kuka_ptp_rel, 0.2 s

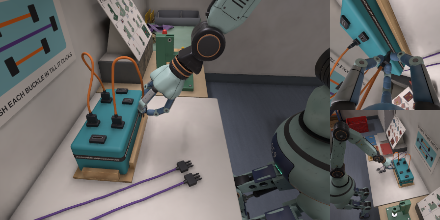R joints 0 6 133 2 -9 -119, 472 3 154, 63 0 -78, -36 88 -29, 14, tips 0 -11 147, 20 11 145, -5 11 141. Torso joints 187. Base. Camera 374 465 499, 6 -79 -61, -100 -7 0

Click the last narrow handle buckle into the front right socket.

PTP_REL {A1 3.07, A2 0.64, A3 -8.73, A4 0.08, A5 14.08, A6 0.32}
GRIP(0.0)
SET_thumb({thumb_x 0.0, thumb_y -4.8, thumb_z 3.8})
SET_index({index_x 1.9, index_y 0.7, index_z 2.0})
